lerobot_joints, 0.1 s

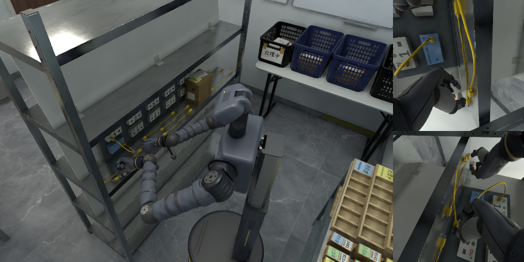R joints 35 30 -58 111 -9 -69 -4, 584 -129 49, 63 -52 -57, 64 77 -1, 4, tips 15 33 124, 16 59 126, 7 45 65, -10 42 58, -22 41 53. L joints 55 23 -78 93 -5 -75 16, 640 100 41, 54 62 -57, -75 66 0, 13, tips 15 -27 124, 15 -66 126, 7 -44 74, -10 -40 66, -21 -39 60. Torso joints 754. Base. Camera -26 844 1266, 21 -68 -70, -95 -30 1
{"right_j1.pos": 34.5, "right_j2.pos": 30.3, "right_j3.pos": -58.1, "right_j4.pos": 111.0, "right_j5.pos": -8.9, "right_j6.pos": -69.5, "right_j7.pos": -3.8, "right_grip.pos": 4, "right_thumb_x.pos": 15.0, "right_thumb_y.pos": 33.2, "right_thumb_z.pos": 124.3, "right_index_x.pos": 15.7, "right_index_y.pos": 58.6, "right_index_z.pos": 125.7, "right_middle_x.pos": 6.6, "right_middle_y.pos": 44.8, "right_middle_z.pos": 65.0, "right_ring_x.pos": -10.1, "right_ring_y.pos": 42.1, "right_ring_z.pos": 57.9, "right_little_x.pos": -21.6, "right_little_y.pos": 40.8, "right_little_z.pos": 52.5, "left_j1.pos": 54.6, "left_j2.pos": 22.8, "left_j3.pos": -78.0, "left_j4.pos": 93.3, "left_j5.pos": -4.5, "left_j6.pos": -74.8, "left_j7.pos": 16.2, "left_grip.pos": 13, "left_thumb_x.pos": 15.4, "left_thumb_y.pos": -27.3, "left_thumb_z.pos": 123.9, "left_index_x.pos": 15.5, "left_index_y.pos": -66.3, "left_index_z.pos": 125.6, "left_middle_x.pos": 6.6, "left_middle_y.pos": -43.8, "left_middle_z.pos": 74.2, "left_ring_x.pos": -9.7, "left_ring_y.pos": -40.4, "left_ring_z.pos": 65.7, "left_little_x.pos": -21.3, "left_little_y.pos": -39.3, "left_little_z.pos": 59.5, "t1.pos": 754.4, "forward.pos": 0.0, "left.pos": 0.0, "turn_left.pos": 0.0}

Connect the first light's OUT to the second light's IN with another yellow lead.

{"right_j1.pos": 34.6, "right_j2.pos": 30.6, "right_j3.pos": -58.1, "right_j4.pos": 111.1, "right_j5.pos": -8.2, "right_j6.pos": -68.7, "right_j7.pos": -4.0, "right_grip.pos": 0, "right_thumb_x.pos": 15.7, "right_thumb_y.pos": 40.8, "right_thumb_z.pos": 122.4, "right_index_x.pos": 16.9, "right_index_y.pos": 50.8, "right_index_z.pos": 123.6, "right_middle_x.pos": 6.6, "right_middle_y.pos": 44.8, "right_middle_z.pos": 64.9, "right_ring_x.pos": -10.6, "right_ring_y.pos": 41.5, "right_ring_z.pos": 58.4, "right_little_x.pos": -21.2, "right_little_y.pos": 40.4, "right_little_z.pos": 52.8, "left_j1.pos": 54.5, "left_j2.pos": 22.8, "left_j3.pos": -77.9, "left_j4.pos": 93.2, "left_j5.pos": -4.5, "left_j6.pos": -74.9, "left_j7.pos": 16.3, "left_grip.pos": 13, "left_thumb_x.pos": 15.5, "left_thumb_y.pos": -26.9, "left_thumb_z.pos": 124.1, "left_index_x.pos": 15.4, "left_index_y.pos": -66.0, "left_index_z.pos": 125.6, "left_middle_x.pos": 6.5, "left_middle_y.pos": -43.9, "left_middle_z.pos": 74.3, "left_ring_x.pos": -9.8, "left_ring_y.pos": -40.6, "left_ring_z.pos": 65.7, "left_little_x.pos": -20.9, "left_little_y.pos": -39.3, "left_little_z.pos": 59.0, "t1.pos": 754.4, "forward.pos": -0.1, "left.pos": 0.0, "turn_left.pos": 0.0}
